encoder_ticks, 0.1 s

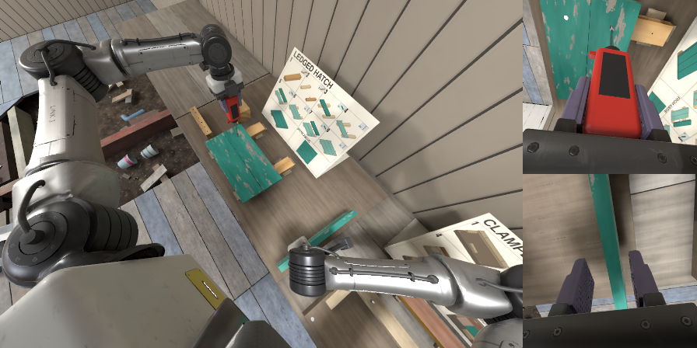R joints 85 18 -117 143 54 -91 -35, 279 -73 151, 29 -7 -96, -26 -96 0, 42. L joints 88 72 -91 105 96 -85 108, 471 409 256, -4 -13 -99, 97 -25 0, 42. Torso joints 349. Base. Head 41 68. Camera 204 38 713, 29 25 -93, 66 -75 0
3018,2256,718,3670,2663,1014,1648,42,3052,2865,1012,3237,3143,1077,3271,42,349,0,0,2048,2516,2819

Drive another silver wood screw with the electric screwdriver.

3019,2257,718,3674,2663,1013,1649,42,3043,2867,1007,3243,3134,1092,3268,31,348,0,0,2048,2516,2819
